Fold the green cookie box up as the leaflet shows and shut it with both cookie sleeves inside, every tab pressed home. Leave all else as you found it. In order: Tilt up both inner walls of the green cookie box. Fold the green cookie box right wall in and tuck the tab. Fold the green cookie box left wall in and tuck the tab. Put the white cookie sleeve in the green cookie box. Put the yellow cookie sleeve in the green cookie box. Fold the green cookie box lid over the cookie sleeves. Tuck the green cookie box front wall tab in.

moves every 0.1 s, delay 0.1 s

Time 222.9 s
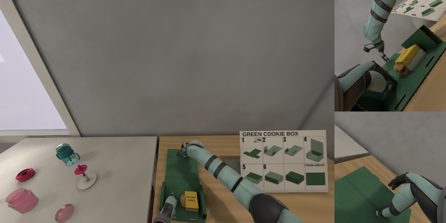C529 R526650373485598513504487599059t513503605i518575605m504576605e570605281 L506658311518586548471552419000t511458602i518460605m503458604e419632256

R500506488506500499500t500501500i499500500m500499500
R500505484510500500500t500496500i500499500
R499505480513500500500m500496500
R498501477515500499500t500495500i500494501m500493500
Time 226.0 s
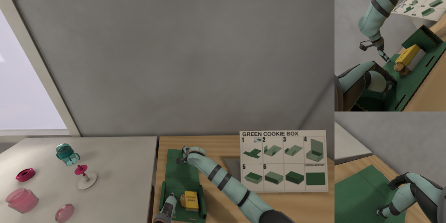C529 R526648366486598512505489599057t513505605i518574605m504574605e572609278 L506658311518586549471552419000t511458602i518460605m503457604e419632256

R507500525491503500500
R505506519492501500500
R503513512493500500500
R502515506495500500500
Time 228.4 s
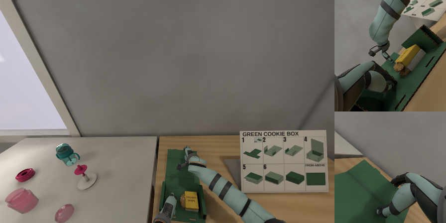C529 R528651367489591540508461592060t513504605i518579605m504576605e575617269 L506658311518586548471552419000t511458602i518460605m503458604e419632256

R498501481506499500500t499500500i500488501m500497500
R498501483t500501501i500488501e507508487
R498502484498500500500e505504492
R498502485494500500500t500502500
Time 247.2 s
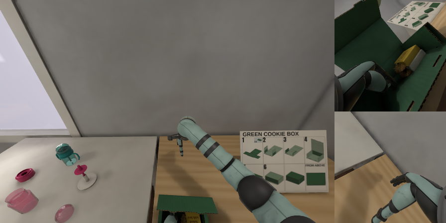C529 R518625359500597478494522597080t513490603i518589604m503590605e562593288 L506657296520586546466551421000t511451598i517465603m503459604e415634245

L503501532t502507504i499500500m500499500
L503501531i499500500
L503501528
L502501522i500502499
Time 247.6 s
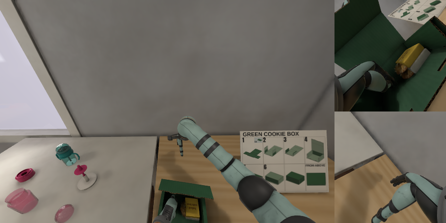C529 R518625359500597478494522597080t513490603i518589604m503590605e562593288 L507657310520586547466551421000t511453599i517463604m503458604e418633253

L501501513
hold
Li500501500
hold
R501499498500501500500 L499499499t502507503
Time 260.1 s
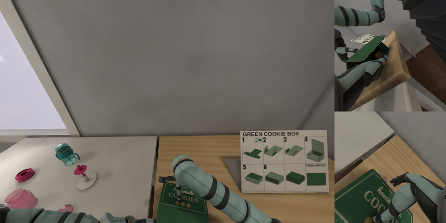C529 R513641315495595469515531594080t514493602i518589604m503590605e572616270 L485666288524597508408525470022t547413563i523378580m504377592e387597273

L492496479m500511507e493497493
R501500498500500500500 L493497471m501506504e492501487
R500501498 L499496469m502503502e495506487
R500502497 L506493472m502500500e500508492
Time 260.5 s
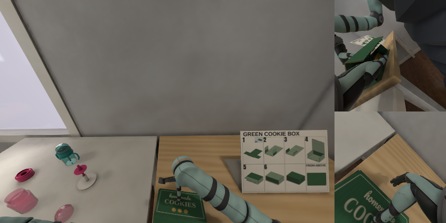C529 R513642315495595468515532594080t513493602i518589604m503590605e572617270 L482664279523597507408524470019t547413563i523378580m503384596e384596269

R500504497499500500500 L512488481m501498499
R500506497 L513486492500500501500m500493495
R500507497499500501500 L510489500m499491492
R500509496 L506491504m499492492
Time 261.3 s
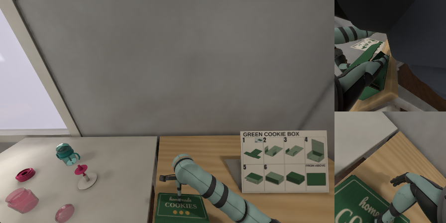C529 R513643315494593464514537592080t510491602i518589604m503590605e572616271 L487659274524597509408525470025t547413562i523378580m504371586e386600268

hold
Rt507503501
Rt508503501
hold
Rt509503501
hold
Rt509503501
Rt510503501
hold
Rt511503501
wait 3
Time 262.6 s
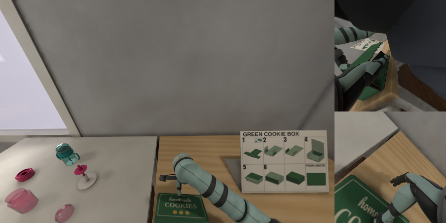C529 R513643315494593463513538592080t511491602i518589604m503590605e572616271 L487659274524597509408525470025t547413562i523378580m504371586e386600267

hold
hold
hold
hold
hold
hold
hold
hold
hold
hold
hold
hold
Rt510503500
hold
hold
hold
Rt509503501
hold
hold
hold
hold
hold
hold
hold
hold
hold
hold
hold
hold
hold
hold
hold
hold
hold
hold
hold
hold
Rt508503501
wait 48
Rt508503500
hold
hold
hold
hold
R499501498t507504501
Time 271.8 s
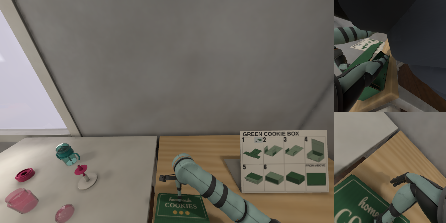C529 R513643315494593463513537592080t510491601i518589604m503590605e572616271 L487659274524597509408525470025t547413562i523378580m504371586e386600268

R500495501t507504502
R500490505
R501485508 L501499499
R501482511 L501504496499498501500
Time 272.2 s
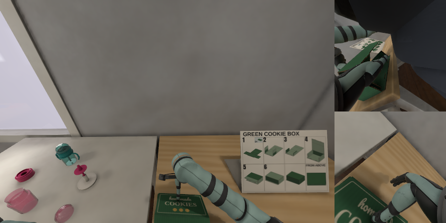C529 R513641316494594465514535592080t516493603i518589604m503590605e571615271 L487658274523597508408524470025t547413562i523378580m504371586e386599268

R501481516501499500500t498498501 L502509495500495501500
R496483523502496500500t496496500 L503513498500492500500
R490485529503492500500t496496500e487480517 L503514501500492500500
R486487531503490500500e488475519 L502508501500495500500
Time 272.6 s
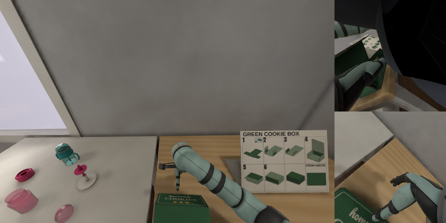C529 R512633326496594467510533594080t514491604i518589604m503590605e568607279 L488663273522597509410523462025t547413562i523378580m504371586e387606263

R487488529504491500500e491474518 L501502500
R493492518503495500500e495483511
R498496505 L501499499
hold
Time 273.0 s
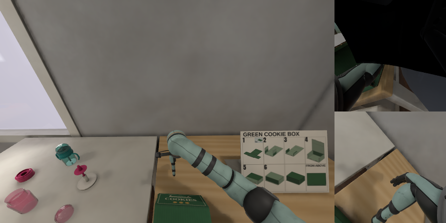C529 R508630336500595469501531595080t513490603i518589604m503590605e565600284 L489665274521597509412523459025t547413562i523378580m504371586e388607262

hold
hold
hold
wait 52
L500504500
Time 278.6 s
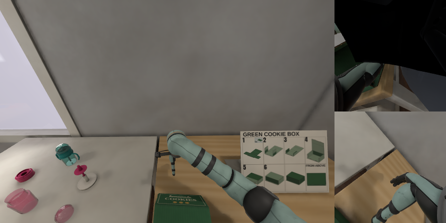C529 R507630336500595470501530595080t513490603i518589604m503590605e565600284 L488665274521597510412523459025t547413562i523378580m504371586e388607262

L499509501
L499510501
L500508501
L501504504
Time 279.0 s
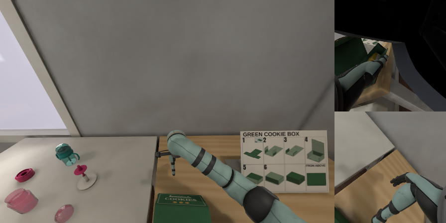C529 R507630336500595470501530595080t513490603i518589604m503590605e565600284 L488668274522597510412524460026t547413562i523378580m504369583e388608261

L503501508m499503504
L503500514
L503500518m498504505
L504500520m498505506
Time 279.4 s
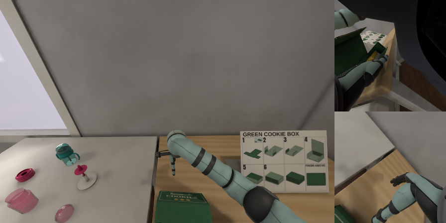C529 R507630336500595470501530595080t513490603i518589604m503590605e565600284 L489669278522597510412524460028t547413562i523378580m505367580e389608263

L504500521
L504500521m497506507
L504501520
L504501516m496506508
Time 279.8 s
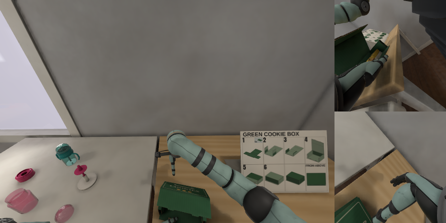C529 R507630336500595470501530595080t513490603i518589604m503590605e565600284 L490669287522597510412525460027t547413562i523378579m505368581e391606269

L503500511m496507508e506494515
L501496507m496508510e504492513
L500492504m496510511e501492509
L500489501e500492507
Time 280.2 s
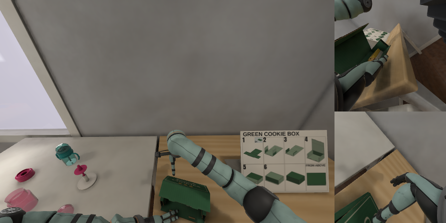C529 R507630336500595470501530595080t513490603i518589604m503590605e565600284 L491668292523597510412525460027t547413562i523378580m504369583e393604274

L500489499m498508507e500493506
L500492499m499506505e500495504
Lm501499499e501498503
Lm502494495
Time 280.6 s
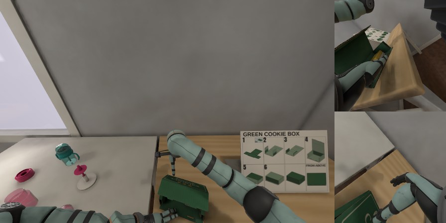C529 R507630336500595470501530595080t513490603i518589604m503590605e565600284 L491665292521597510412523459022t547413562i523378580m501379593e392601275

Lm503493494
Lm502496495
hold
hold
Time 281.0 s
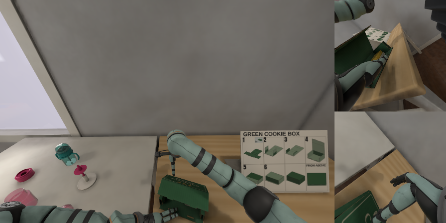C529 R507630336500595470501530595080t513490603i518589604m503590605e565600284 L491664292521597510412523459025t547413562i523378580m503371586e392601275

L501499499m500501500
Lm500501500
Lm500497496
hold
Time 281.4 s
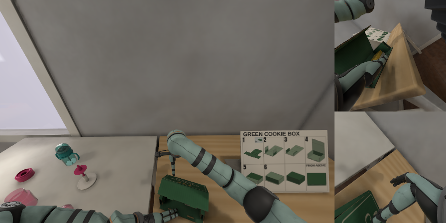C529 R507630336500595470501530595080t513490603i518589604m503590605e565600284 L491664292521597510412523459023t547413562i523378580m504376591e392601275

hold
hold
hold
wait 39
R507498496500502500500 L496483493500504500500
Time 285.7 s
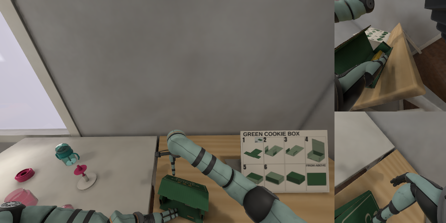C529 R507630336500595470501530595080t513490603i518589604m503590605e565600284 L491664292521597510412523459024t547413562i523378580m504374589e392601275

R514498493500505500500 L492469488500509500500
R517498491500507501500 L492466486500512500500
R518498492500507500500 L493466489500514500500m500501500
R517498493500507500500 L497462496499515500500m500497496
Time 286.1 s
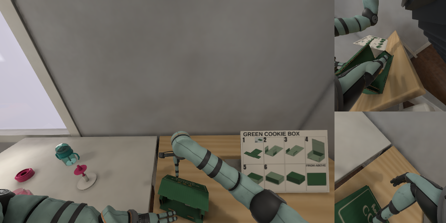C529 R513629333497595470508530595080t513490603i518589604m503590605e569602282 L488653288523597507407524472024t547413563i523378580m504374589e389591278

R516499492500507500500 L502458503499515501500
R517499492500507500500 L504456507499515501500
R516499492499506500500 L505458509499514500500m500497496
R515498493500506500500 L512472519499509500500m500501500
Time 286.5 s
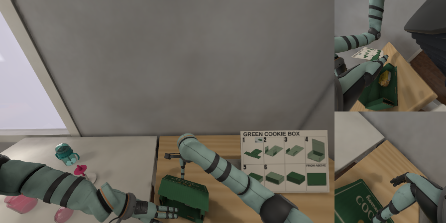C529 R519629330494596471518530594080t513490603i518589604m503590605e575603280 L488635289523597502403523494024t547413563i523378580m504374589e391567288

R513497493500506500500 L518487527499504500500m500497497
R509498496 L514495519500502500500
hold
R500499498500501499500 Lm500500499
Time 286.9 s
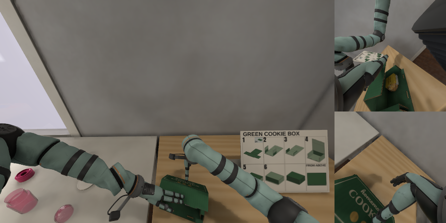C529 R523629328492595471524530592080t513490603i518589604m503590605e579603278 L493630298523597500403523500025t547413563i523378580m504372587e401551296

R500498498 Lm500500499
R500498499500500500500
Lm500501500
Lm500497496
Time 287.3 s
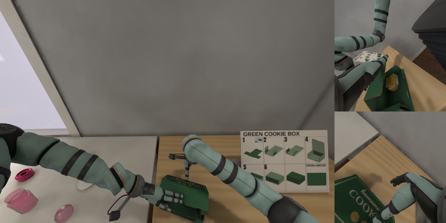C529 R524629329492595471524530592080t513490603i518589604m503590605e580603279 L493630298523597500403523500024t547413563i523378580m504374590e401551296

hold
hold
hold
hold
hold
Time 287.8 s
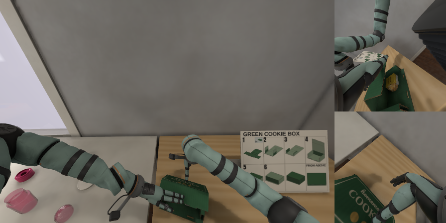C529 R524629329492595471524530592080t513490603i518589604m503590605e579603279 L493630298523597500403523500024t547413563i523378580m504374589e401551296

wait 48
R500500496 L500506498
R499502494 L499514496
R498504492 L498517494
R497505490499500500500 L499517493m500497496
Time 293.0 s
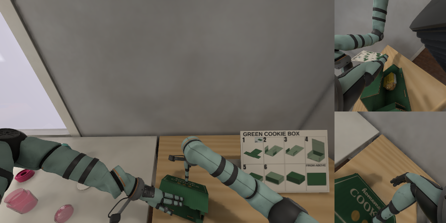C529 R523630327492595471524530592080t513490603i518589604m503590605e580604278 L493635297523597500403523500024t547413563i523378580m504374589e401554296

R496507489 L499519492
R496510489499500501500 L499521492m500497496
R498512489498500501500 L499523493m499497496
R500512489 L499524494m499498495
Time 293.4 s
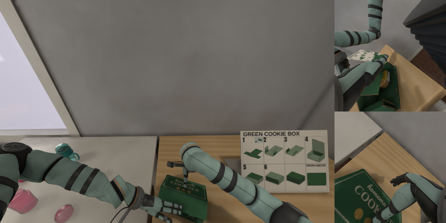C529 R522635323492595470524531592080t513490603i518589604m503590605e580606276 L492644294524597500403524500025t547413563i523378580m504373588e399565295

R500512491 L500524496
R500513493499500500500 L501524498m500501499
R500513494 L501523500m500500498
R501512495499500501500 L501519501
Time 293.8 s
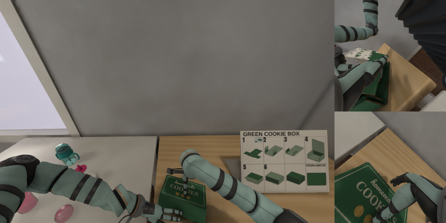C529 R521641320492594468524533591080t513489603i518589604m503590605e580610273 L492655293524597500403524500026t547413563i523378580m504370583e399576294

R501507497 L501510501m499500500
Rt499500500
R500500499500500500500 L500499500m498501502
R500499499
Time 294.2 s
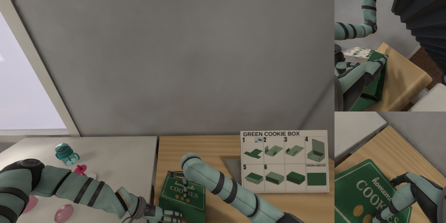C529 R521644319491594467524534591080t514489603i518589604m503590605e580612272 L492659294523597500403523500026t547413563i523378580m505370582e400580293

Lm498501502
R500499498 L502500501m498501502
R500500497t498501500 L504501503m498501503
R500500497 L504502504
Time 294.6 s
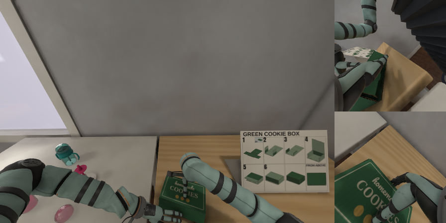C529 R521644319491594467524534591080t513489603i518589604m503590605e580612272 L492660294523597500403523500026t547413563i523378580m504371584e400580294

R500501498 L503503505m497502502
R499501498 L502503505m497501502
R499501498 L502502504
Rt501499500
